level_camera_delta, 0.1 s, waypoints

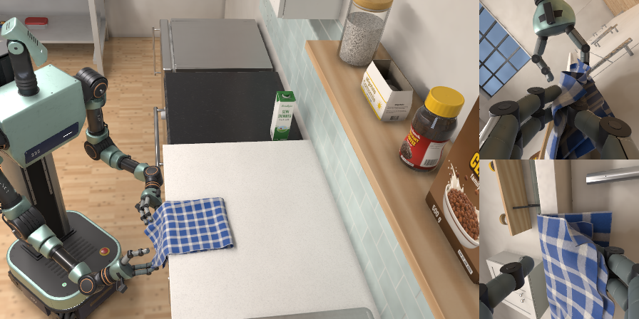R -178 1343 938, 85 -49 18, 48 87 10, 54, tips 0 -35 146, 12 36 147, -12 36 147. L -203 1348 1095, 8 -7 -99, 71 71 1, 0, tips 0 6 147, 12 -5 147, -12 -5 148. Camera 2194, 6 68 73, 100 -9 0

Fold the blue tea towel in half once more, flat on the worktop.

R501503500500501501488t500506499i500495499m500495500 L499501500500499500501t500480490i500516493m500517492
